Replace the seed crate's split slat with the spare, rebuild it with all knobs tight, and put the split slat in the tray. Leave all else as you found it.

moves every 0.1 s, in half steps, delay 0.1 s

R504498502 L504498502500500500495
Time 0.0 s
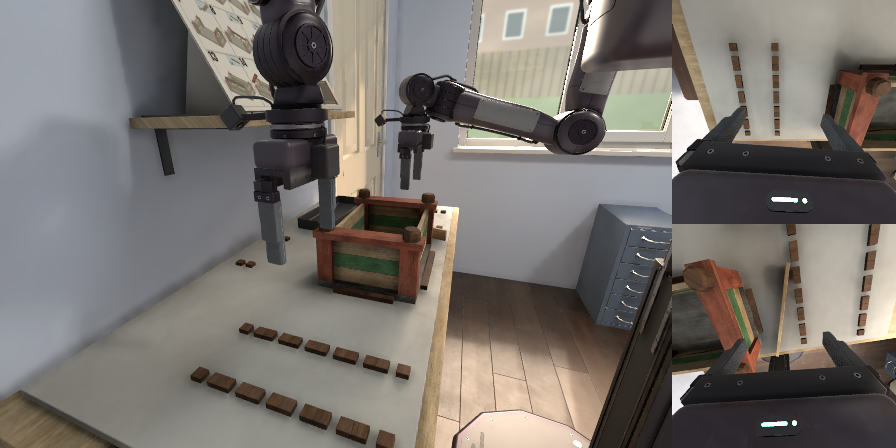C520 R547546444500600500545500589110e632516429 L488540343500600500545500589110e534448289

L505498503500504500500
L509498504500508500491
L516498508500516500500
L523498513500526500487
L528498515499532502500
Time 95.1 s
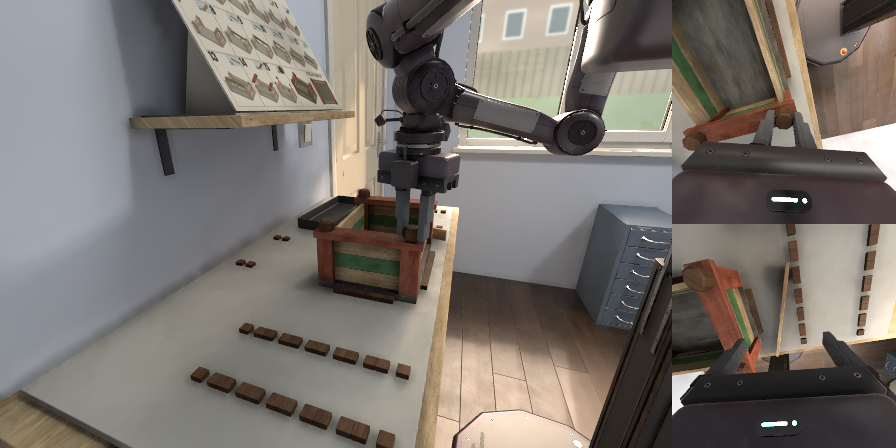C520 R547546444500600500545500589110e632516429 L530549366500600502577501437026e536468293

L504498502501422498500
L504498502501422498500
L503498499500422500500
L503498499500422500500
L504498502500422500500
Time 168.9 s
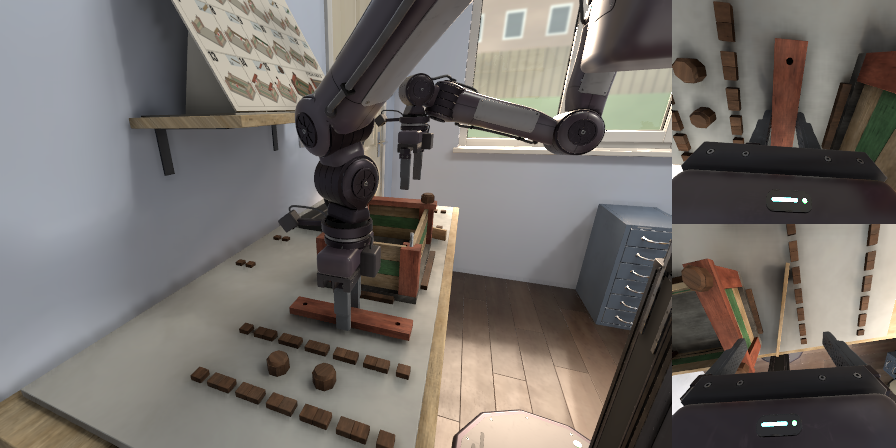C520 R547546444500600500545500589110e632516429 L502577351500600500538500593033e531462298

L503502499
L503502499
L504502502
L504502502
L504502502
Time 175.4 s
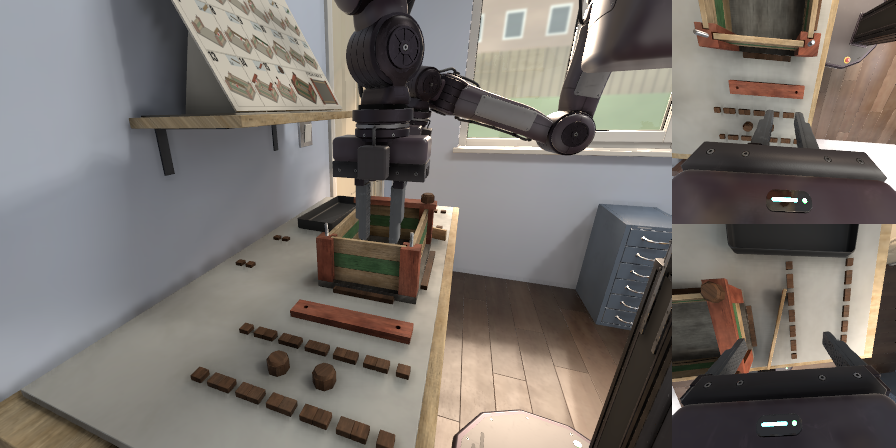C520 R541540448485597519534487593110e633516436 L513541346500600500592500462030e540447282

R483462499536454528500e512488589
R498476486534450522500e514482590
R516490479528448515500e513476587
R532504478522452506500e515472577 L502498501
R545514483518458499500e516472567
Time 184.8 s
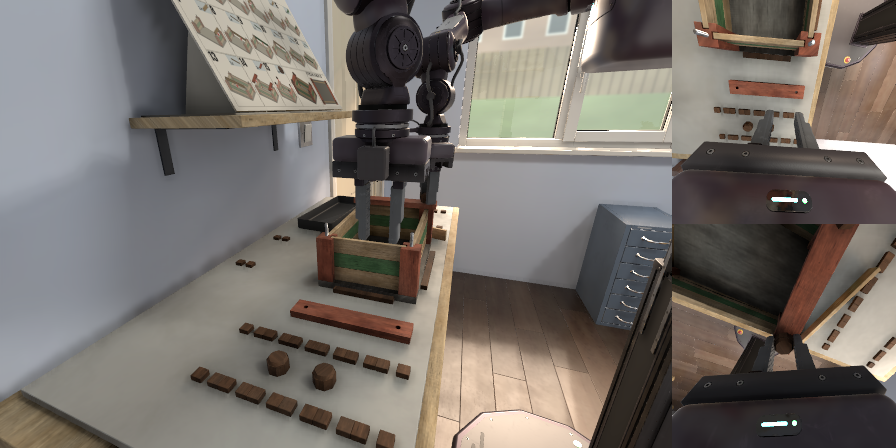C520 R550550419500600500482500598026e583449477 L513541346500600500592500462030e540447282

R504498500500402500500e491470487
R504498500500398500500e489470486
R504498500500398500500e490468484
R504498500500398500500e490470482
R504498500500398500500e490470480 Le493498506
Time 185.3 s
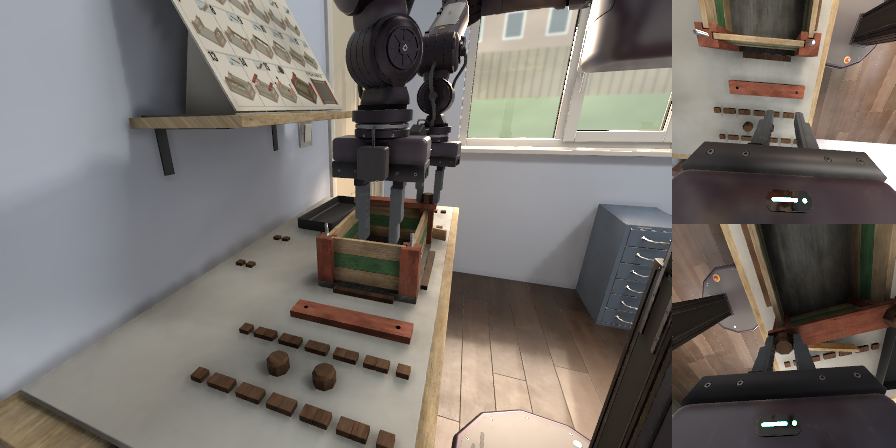C520 R550550419500600500410500544026e580441474 L513541346500600500592500462030e540447282

R504498502500398500500e490468478
R504498502500396500500e489468475
R504498502500396500500e490468473
R502498501500398500500e491468472
R502498501500398500500e492470470
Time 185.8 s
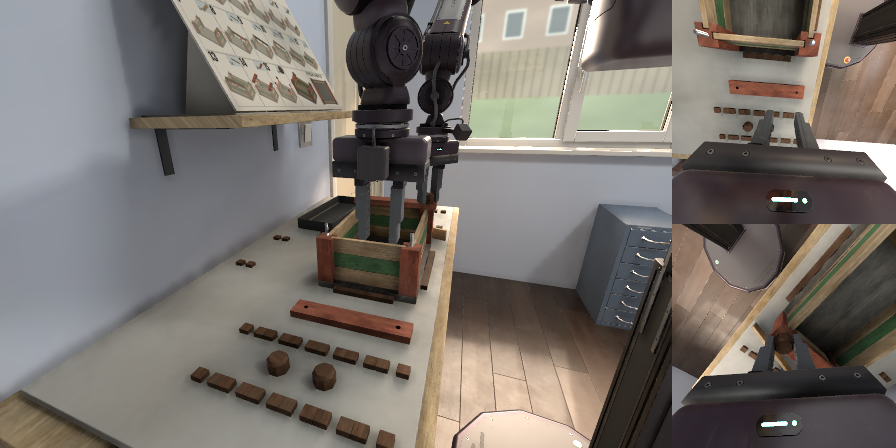C520 R550550419500600500414500449026e578431468 L513541345500600500592500462030e540446282

R502498501500396500500e495484482
R502498501500398500500e498500495
R502498501500410500500e498506499
R502498501500430500500e499498493
R502498501500456500500
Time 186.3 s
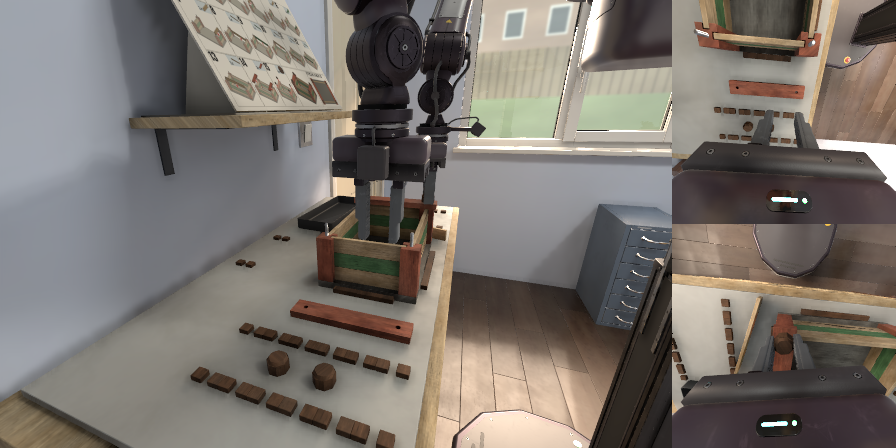C520 R550550419500600500487500401026e577428465 L513541346500600500592500462030e540446282

R502498501500480500500
hold
hold
R502500501500502500514
R502500501500502500512
hold
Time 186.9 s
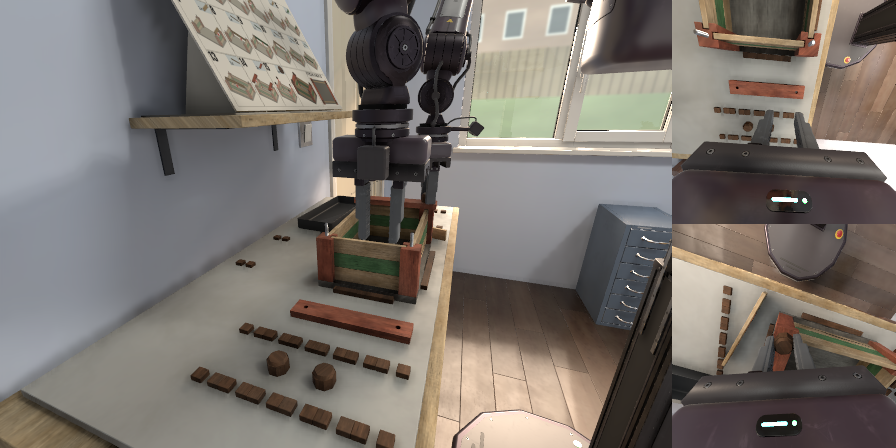C520 R550550419500600500501500400026e577427464 L513541346500600500592500462030e540446282

hold
hold
hold
R504498500500502500500
R504498500500520500500
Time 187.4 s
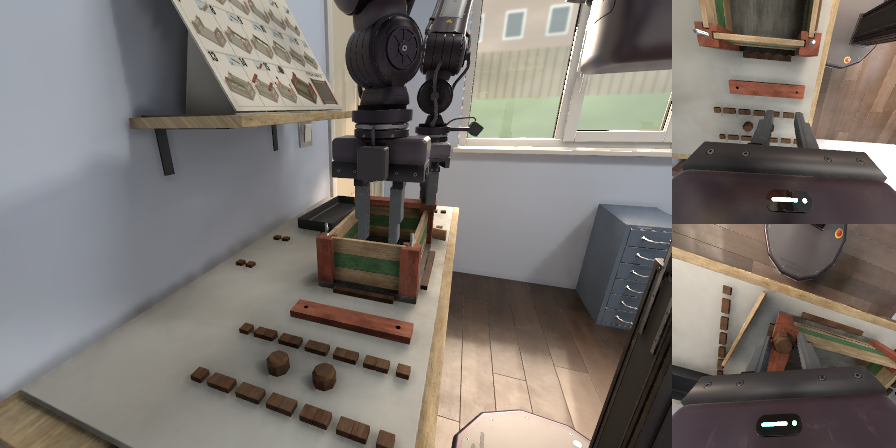C520 R550550419500600500500500400038e577427464 L513541346500600500592500462030e540446282

R504498502500546500500
R504498502500572500500
R504500502502592501500
R504500502502600501500e504532520
R502500501500602500500e505530518
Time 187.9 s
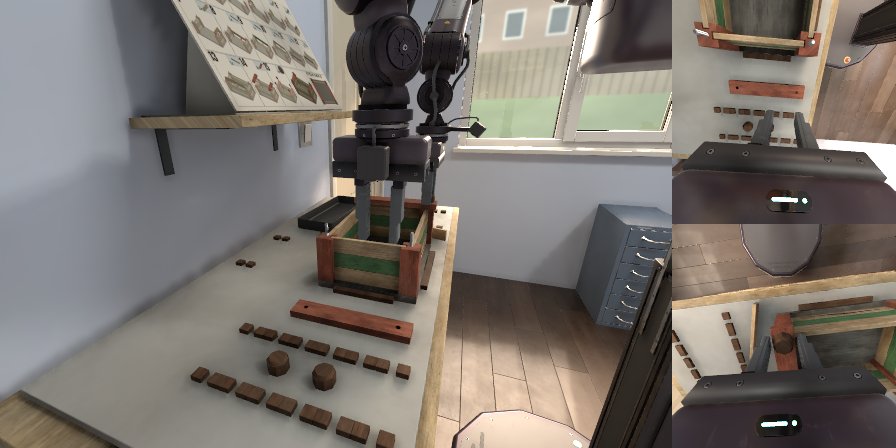C520 R550550419500600500451500413038e578432468 L513541346500600500592500462030e540446282

R502498501500604500500e505532518
R504498500500602500500e507534519 Le496498505
R504500500500602500500e507532514
R504500502500602500500
R502498501500602500500
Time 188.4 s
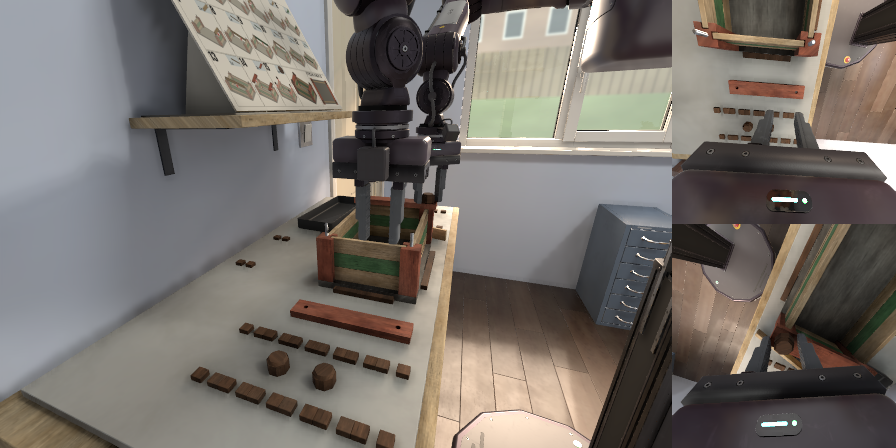C520 R550550419500600500400500492038e580441473 L513541345500600500592500462030e540446282

R504500502500602500500
R504500502502602501500e506528507
R504498502500602500500e505524504
R503496499500602500500
R502498501500600500500
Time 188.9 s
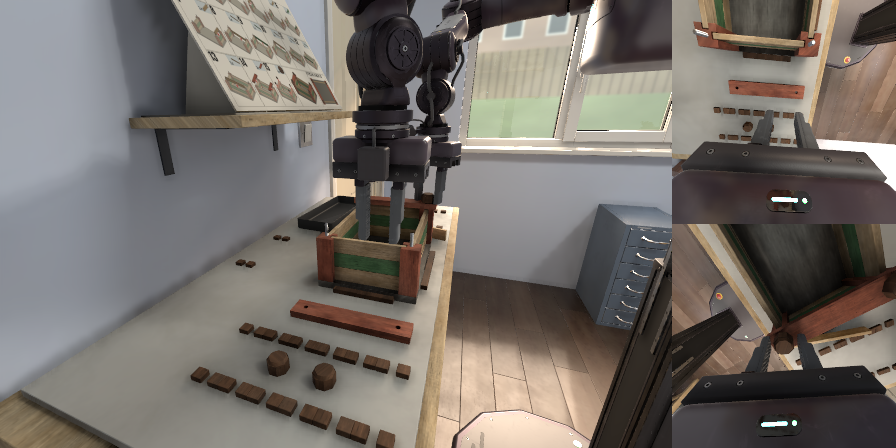C520 R550550419500600500438500579038e583449477 L513541345500600500592500462030e540447282

R504500502500580500500
R504500502500556500500
R502500501500530500500
R502498501500510500500
hold
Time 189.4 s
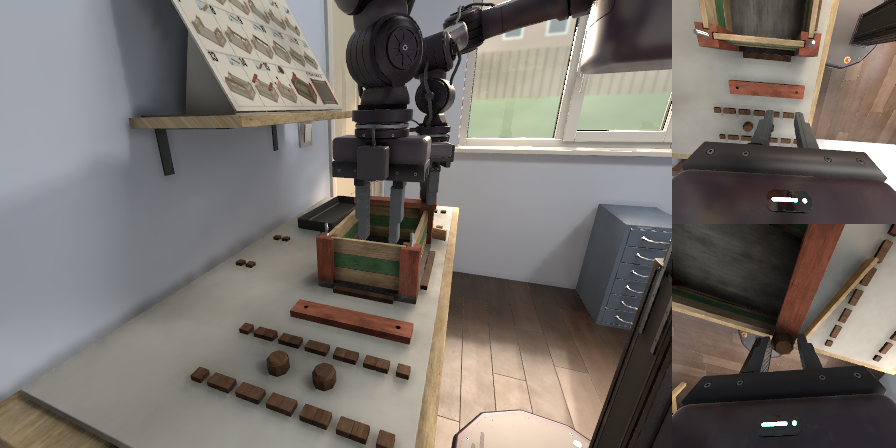C520 R550550419500600500499500600038e585455478 L513541346500600500592500462030e540446282

hold
R504498500500500500462
hold
hold
hold
hold
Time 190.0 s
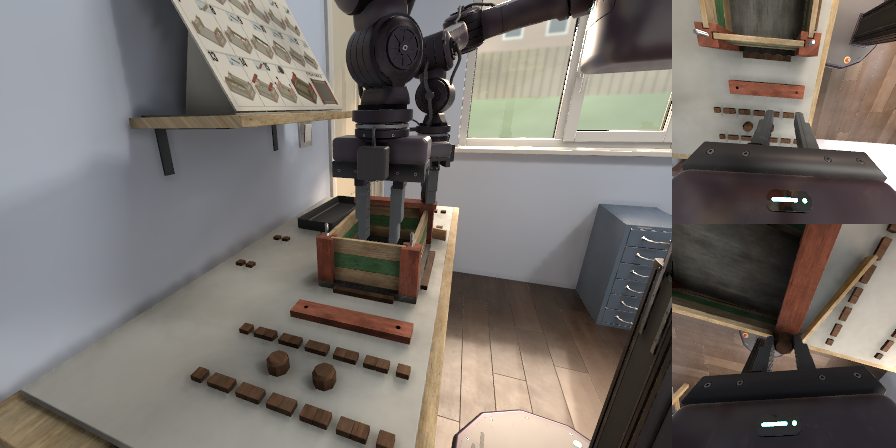C520 R550550419501600500499500600026e585455478 L513541346500600500592500462030e540447282

hold
R502500501500496500500
R502500501500478500500e495488496
R502500501500454500500e494482495
R502500501499428502500e494480495
R502500501499408502500e492476494
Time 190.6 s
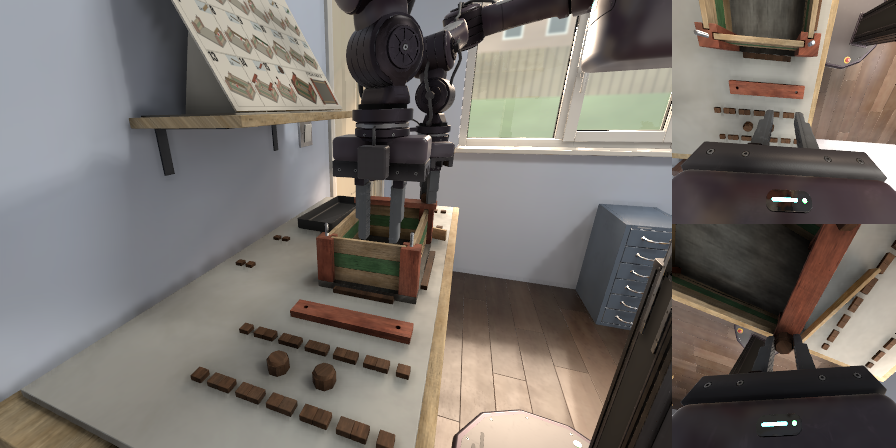C520 R550550419500600500482500598026e584453478 L513541346500600500592500462030e540446282

R502500501500400500500e491474491
R502500501500398500500e490472489
R502500501500396500500e491470487
R502500501500396500500e491470487
R502500501500398500500e490470489
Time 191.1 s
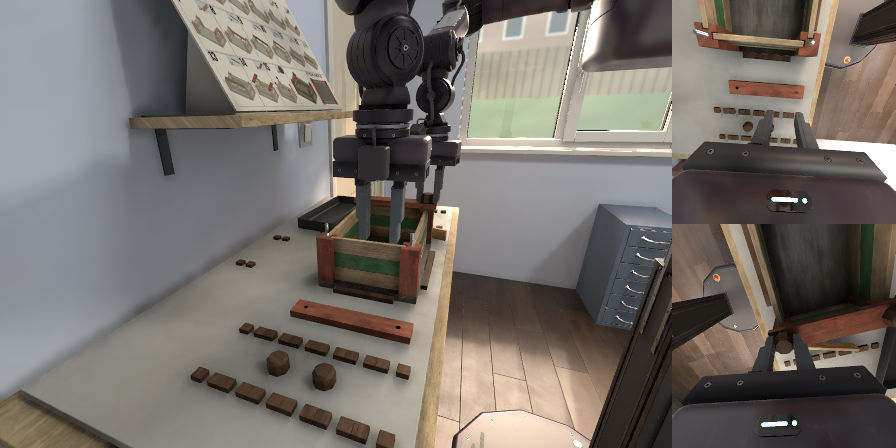C520 R550550419500600500410500544026e582445475 L513541346500600500592500462030e540446282

R502500501500398500500e491470487
R502500501500398500500e490468482
R502500501500398500500e490468482
R502500501500398500500e490470478
R502500501500396500500e491468476
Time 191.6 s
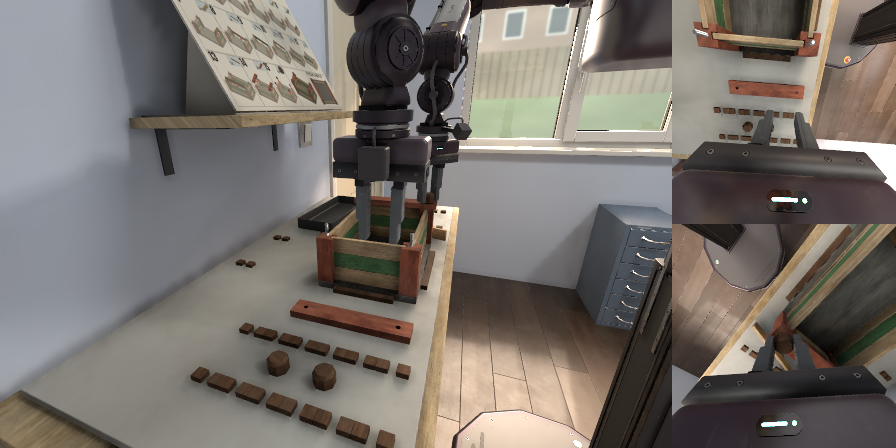C520 R550550419500600500413500450026e579437471 L513541345500600500592500462030e540446282

R502500501500396500500e492468474
R502500501500400500500e493470472
R502500501500420500500e493476477
R502502501500442500500
R502502501500468500500
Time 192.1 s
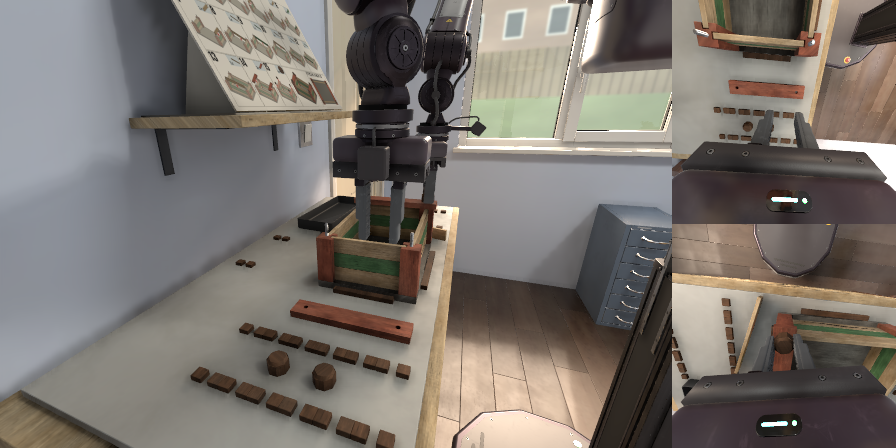C520 R550550419500600500487500401026e577428465 L513541345500600500592500462030e540446282

hold
hold
R502500501500500500500 L502496501
hold
hold
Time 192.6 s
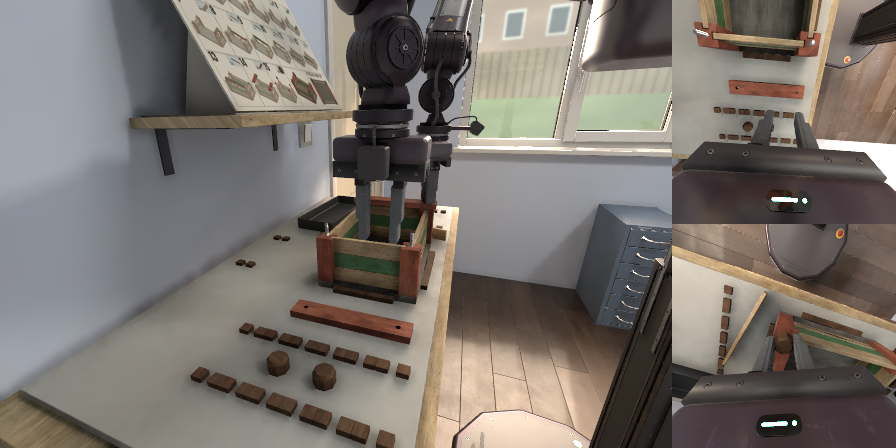C520 R550550419500600500502500400026e577427464 L513541346500600500592500462030e540446282

hold
R502498501500500500500 L504496502
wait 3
R502498501500500500500 L503496499
hold
hold
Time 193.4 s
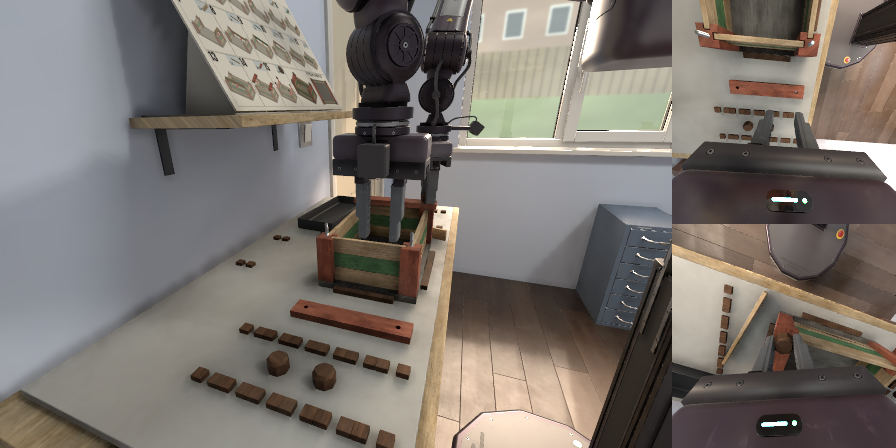C520 R550550419500600500502500400026e577426464 L513540345500600500592500462030e540446282

hold
hold
R504498502500500500514
R504498502500500500512
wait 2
R504500500
L504498502
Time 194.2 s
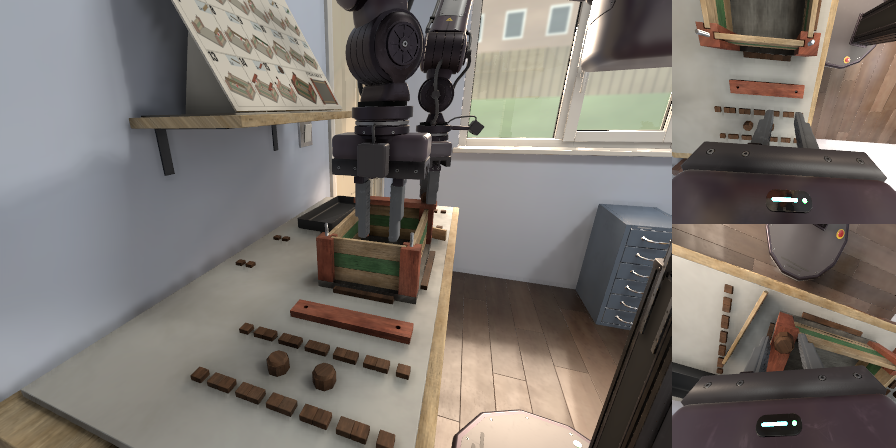C520 R550550419500600500502500400040e577426464 L513540345500600500592500462030e540446282

R504498500500512500500
R502498501500534500500
R502500501500558500500
R502500501500582500500
R504500502500596500500e505530522
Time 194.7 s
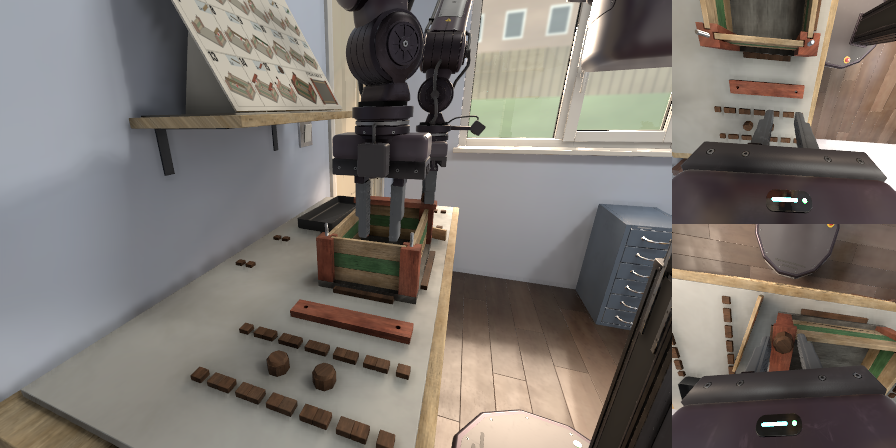C520 R550550419500600500478500403038e578429466 L513540345500600500592500462030e540446282

R504500502500602500500e506530520
R502500501500602500500e507534519
R504500500500602500500e507534519
R504498500502602501500e506534516
R504500502500602500500e507534514
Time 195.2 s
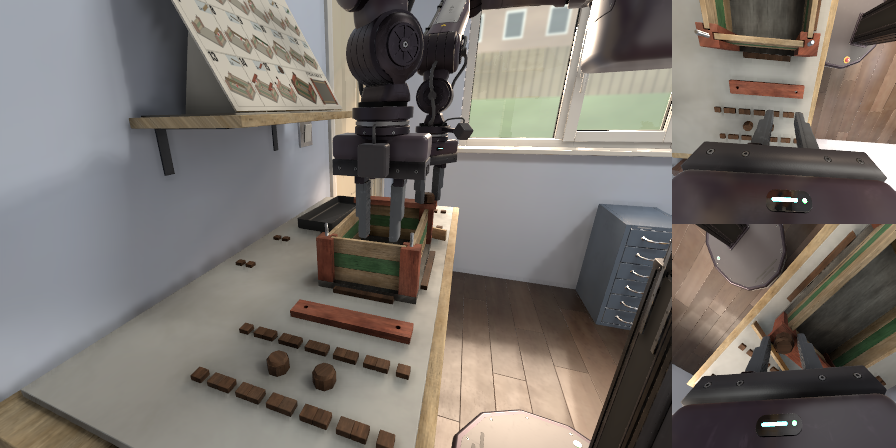C520 R550550419500600500408500462038e580438472 L513540345500600500592500462030e540446282

R504500502500602500500e508534512
R502498501500604500500e507532508
R503498499500602500500e507530508
R503500499500602500500e507530508
R504500502500602500500e508530506
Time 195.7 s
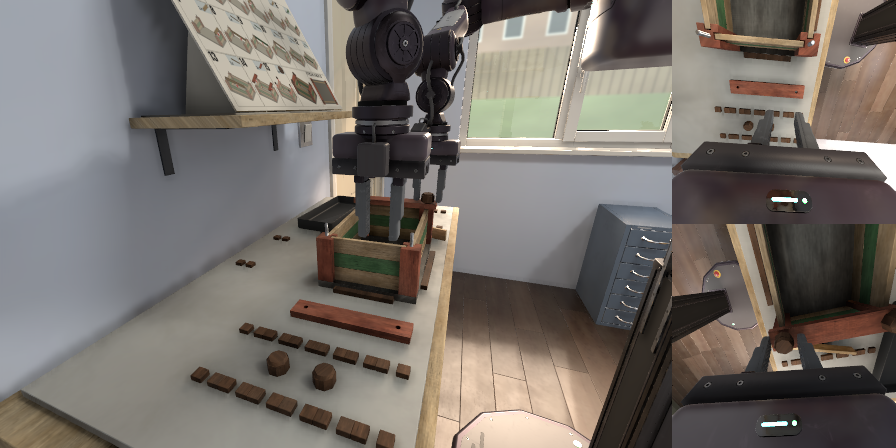C520 R550550419500600500417500556038e582447476 L513540346500600500592500462030e540445282

R504498502500602500500e508530506
R502498501500592500500e505526503
R504500502500572500500
R504498502500548500500
R503498499
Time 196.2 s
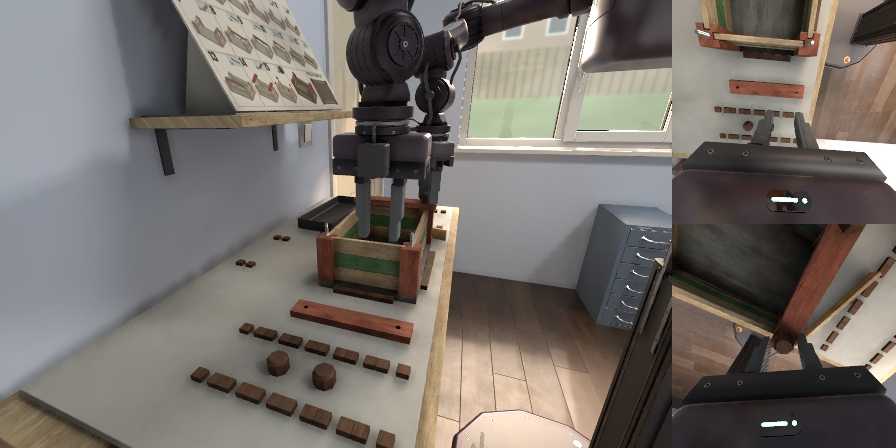C520 R550550419500600500490500599038e585454478 L513540345500600500592500462030e540446282

R503498499500504500500
hold
hold
R504498502500500500462
hold
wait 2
